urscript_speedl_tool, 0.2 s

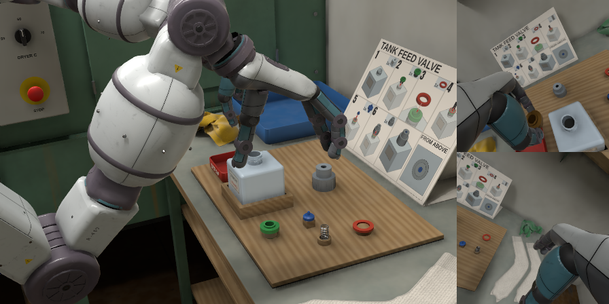R 57 407 855, 1 100 0, 98 -1 18, 119, tips 21 -13 152, 30 130 154, 6 130 155. L -3 530 1310, 0 100 -1, -89 0 -46, 20, tips 22 -30 153, 23 -84 154, 9 -56 79. Base. Camera 732, -3 43 90, 100 7 0

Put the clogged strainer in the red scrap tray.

speedl(in_tool([0.000, 0.000, 0.000, 0.00, 0.00, 0.00]), a=5) # right
rq_move(0) # right
set_thumb([0.000, 0.000, 0.000]) # right
set_index([0.000, 0.000, 0.000]) # right
set_middle([0.000, 0.000, 0.000]) # right
speedl(in_tool([-0.209, -0.044, 0.060, -0.04, -0.02, -0.53]), a=5) # left
rq_move(245) # left
set_thumb([0.000, 0.000, 0.000]) # left
set_index([0.000, 0.000, 0.000]) # left
set_middle([0.000, 0.000, 0.000]) # left
set_base([0.000, 0.000, 0.00])
